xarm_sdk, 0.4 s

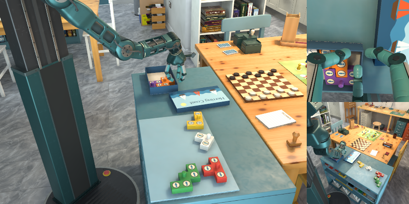R 203 534 78, 2 1 -100, 32 -95 0, 32, tips 0 -24 152, 21 12 152, -21 12 152. Base. Camera 972 -587 773, -55 65 -52, 78 62 -5
arm.set_servo_cartesian([202.8, 534.1, 78.3, -180.0, -1.1, 18.9])
arm.set_gripper_position(183)
arm.move_thumb(0.0, -24.2, 152.0)
arm.move_index(20.9, 12.1, 152.4)
arm.move_middle(-21.1, 12.2, 151.9)
base.move(0.0, 0.0, 0.0)

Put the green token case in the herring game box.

arm.set_servo_cartesian([311.7, 487.3, 75.9, -180.3, -0.7, 4.5])
arm.set_gripper_position(187)
arm.move_thumb(0.0, -24.3, 152.0)
arm.move_index(21.1, 12.1, 152.3)
arm.move_middle(-20.7, 12.7, 151.8)
base.move(-0.1, 0.0, 0.0)
